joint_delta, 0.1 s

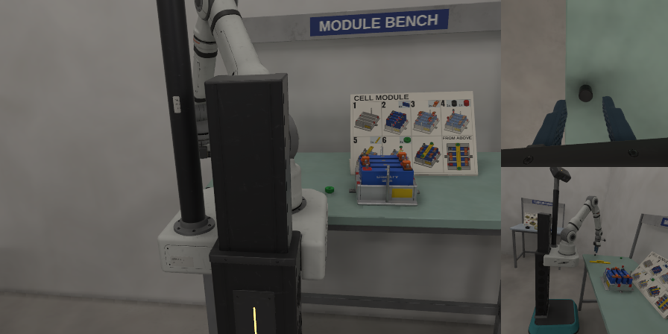R joints -37 33 121 0 26 29, 415 272 60, 0 0 -100, 14 -99 0, 42. Torso joints 573. Base. Camera -898 -154 532, 93 20 -31, 19 -98 -6

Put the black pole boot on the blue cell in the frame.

R500513499501489499500 B500500500
